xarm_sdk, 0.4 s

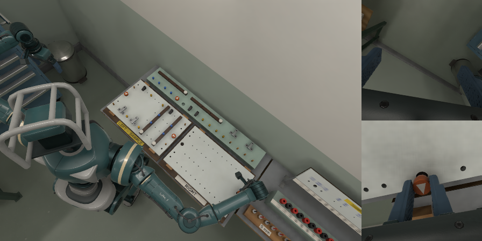R 132 -744 22, 1 0 -100, 93 -37 1, 24. L 339 362 195, 0 0 -100, 0 100 0, 110. Base. Camera -59 -402 1047, 40 6 -91, 34 -94 9
right.set_servo_cartesian([131.7, -744.3, 22.2, 179.6, -0.1, 68.0])
right.set_gripper_position(182)
left.set_servo_cartesian([339.2, 361.8, 194.5, 180.0, 0.0, -180.0])
left.set_gripper_position(850)
base.move(0.0, 0.0, 0.0)

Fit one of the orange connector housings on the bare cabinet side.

right.set_servo_cartesian([132.7, -744.3, 8.7, 179.6, 0.0, 68.1])
right.set_gripper_position(0)
base.move(0.0, 0.1, 0.0)
